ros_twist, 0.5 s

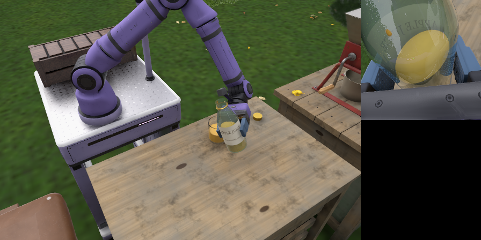R 747 249 179, 67 -72 -20, -73 -58 -35, 70. Camera 1242 -205 809, -67 35 -66, 50 87 -4

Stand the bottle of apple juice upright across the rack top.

twist: {linear: {x: 0.004, y: -0.228, z: -0.005}, angular: {x: -0.41, y: 0.40, z: 0.12}}
gripper: {position: 0.060}
